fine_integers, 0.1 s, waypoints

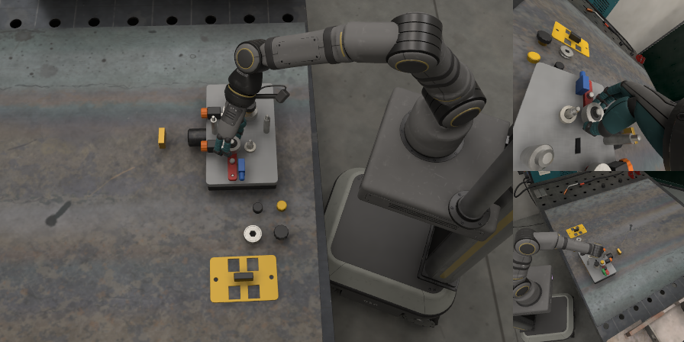R 471 218 72, 0 0 -100, 23 97 0, 32, tips 13 17 104, 20 62 105, 5 62 105. Base. Camera 216 764 1215, 14 -40 -91, -93 -36 1
47067,21771,7167,-3648,-31170,16,3200,1282,1702,10438,2025,6154,10511,478,6170,10508,0,0,0

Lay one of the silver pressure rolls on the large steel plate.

47056,21933,9785,-3671,-31254,-7,1808,1399,3577,9943,1905,5088,10323,540,5106,10211,116,-47,-1
